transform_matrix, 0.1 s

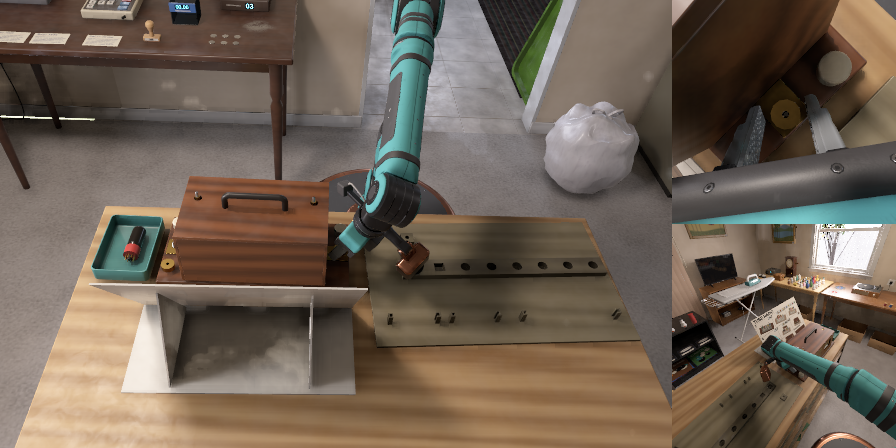R 537 -221 44, -29 -35 -89, -78 63 1, 41. Camera 1328 -368 954, -68 11 -72, 11 99 5
matrix: -0.559 -0.777 -0.291 0.537 -0.694 0.630 -0.349 -0.221 0.454 0.007 -0.891 0.044; gripper: 0.041

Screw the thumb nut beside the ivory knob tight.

matrix: -0.020 -1.000 -0.010 0.535 -0.889 0.022 -0.457 -0.220 0.457 -0.001 -0.889 0.045; gripper: 0.037
